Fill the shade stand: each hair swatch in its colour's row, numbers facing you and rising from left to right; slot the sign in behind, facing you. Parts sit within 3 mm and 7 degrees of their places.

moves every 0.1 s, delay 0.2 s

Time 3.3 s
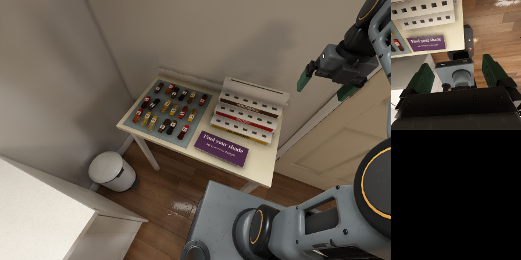C559 R583585331501600501594500466094e550539253 E520558

hold
E494500
E477502
E452503
E424505
E398507
E375508
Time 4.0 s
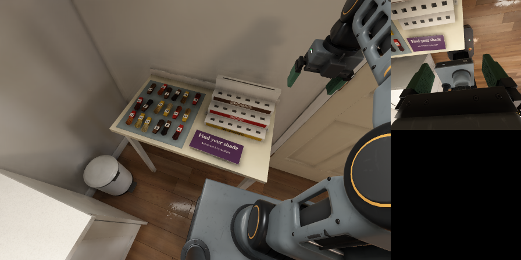C559 R570585341501600501598500479094e547539260 E513558

E356510
E342511
E334511
E333511
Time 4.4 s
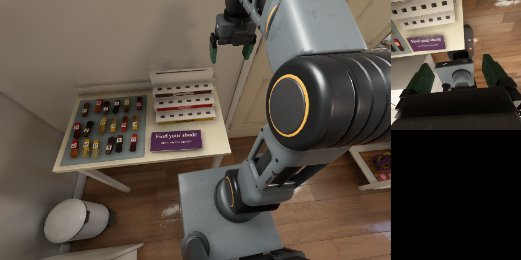C562 R501584363500600501594500534094e525539282 E481560

E337511
E348510
E364509
E385507
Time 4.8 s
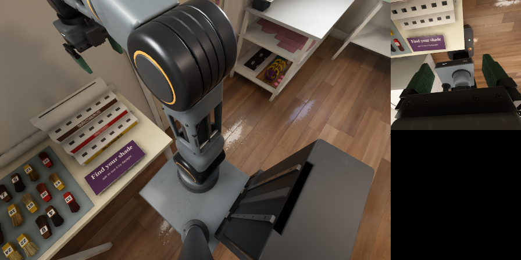C564 R412583332500600501548500588094e484538288 E439563

E411506
E440504
hold
hold
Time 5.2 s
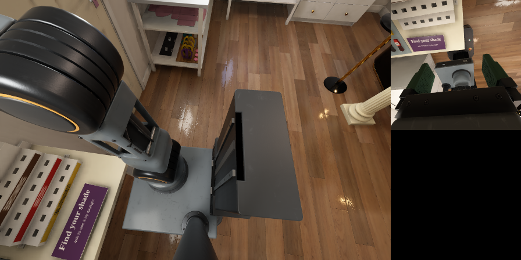C566 R375583280499600500500500600094e459537275 E410565

hold
hold
hold
hold
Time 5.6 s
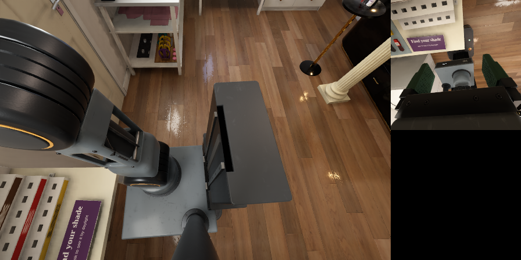C566 R372583271499600500493500600094e456537272 E406565

hold
R500499500
R500493500e500493500
R500484500e500484500
R500478500e500479500
R500475500e500479500
R500476500e500480500
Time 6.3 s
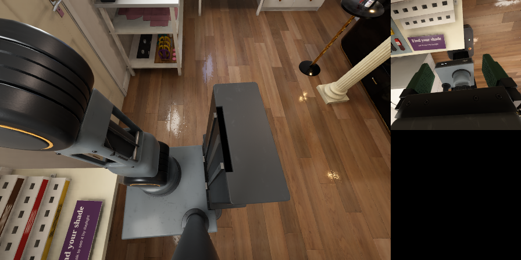C566 R372582271499600500493500600094e456536272 E406565

R500480500e500480500
R500482500e500480500
R500487500e500480500
hold
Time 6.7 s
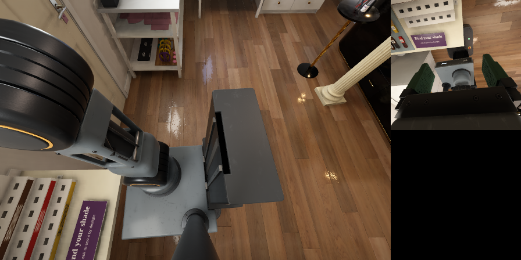C566 R372581271499600500493500600094e456536272 E406565

R500499500
hold
hold
hold
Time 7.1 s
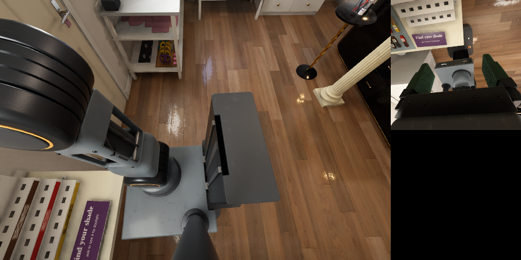C566 R372583271499600500493500600094e456537272 E406565

B499500500
B493500498
B483500496
B472500493
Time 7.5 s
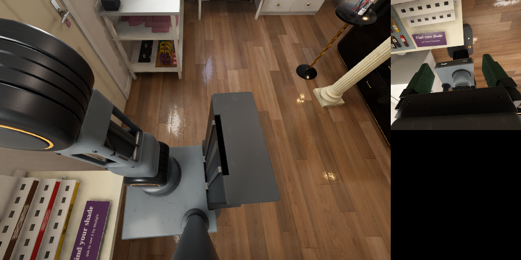C566 R372583271499600500493500600094e457537272 E406565

B461500490
B452501488
B446501486
B440501486
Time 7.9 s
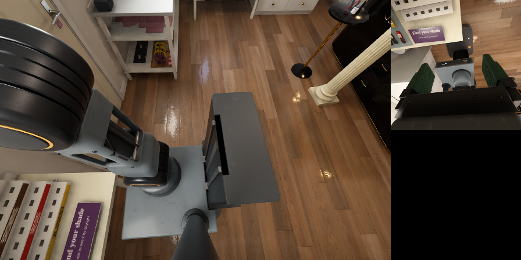C566 R372583271499600500493500600094e460537272 E406565

R500500500 B437501486
B436501485
B436501485
B440501485
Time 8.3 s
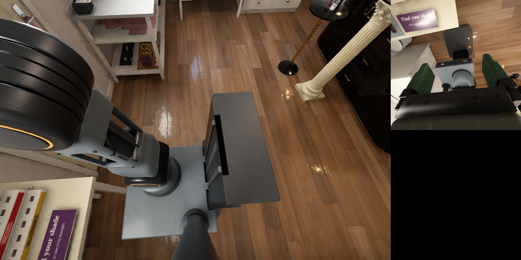C566 R372583271499600500493500600094e460537272 E406565

B445501487
B452501489
B460500491
B471500494
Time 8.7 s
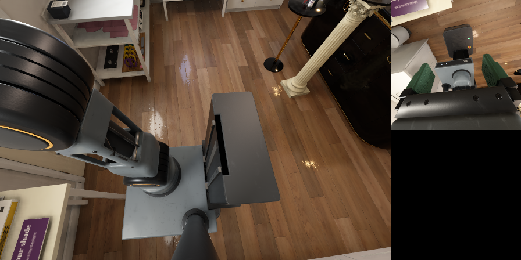C566 R372583271499600500493500600094e459537272 E406565

B482500496
B492500498
B499500505
B501500515
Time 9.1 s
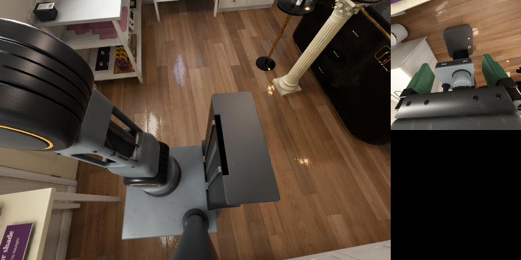C566 R372582271499600500493500600094e456537272 E406565

B500500527
B500500538
B501500547
R499500499 B501500556
